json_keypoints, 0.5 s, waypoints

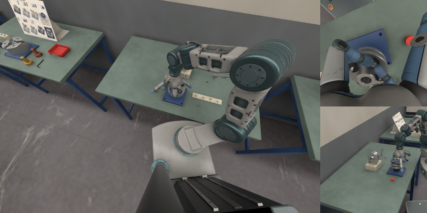R 383 48 93, 0 0 -100, 100 6 0, 9, tips 0 -13 127, 124 0 138, 0 14 127, -124 0 138. Base. Camera -1 157 685, 42 -4 -91, -9 -100 0
{"arm": {"points": [382.7, 48.4, 212.6, 368.2, 47.4, 92.6, 396.8, 49.0, 92.6], "thumb": [0.0, -13.3, 126.9], "index": [123.8, 0.0, 138.4], "middle": [0.0, 14.4, 127.5], "ring": [-123.8, 0.0, 138.4]}, "base": [0.0, 0.0, 0.000]}

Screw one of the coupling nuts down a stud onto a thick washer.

{"arm": {"points": [382.1, 48.4, 223.3, 371.9, 41.1, 103.3, 392.5, 55.0, 103.3], "thumb": [0.0, -13.2, 127.7], "index": [124.2, 0.0, 138.4], "middle": [0.0, 12.6, 127.6], "ring": [-124.2, 0.0, 138.4]}, "base": [0.2, 0.0, 0.000]}
